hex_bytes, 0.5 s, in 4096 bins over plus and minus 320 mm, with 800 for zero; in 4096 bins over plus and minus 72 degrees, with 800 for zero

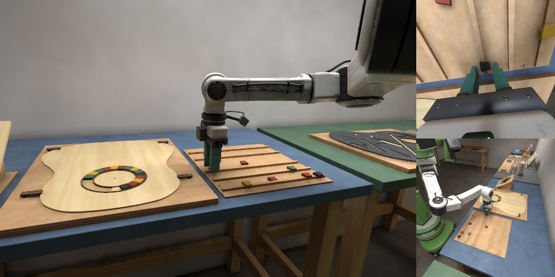R 21 277 719, 0 100 0, 37 0 -93, 34. Base. Camera 295, 1 27 96, 100 -4 0

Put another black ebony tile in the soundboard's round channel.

8017FF80A800800800DDB800800800
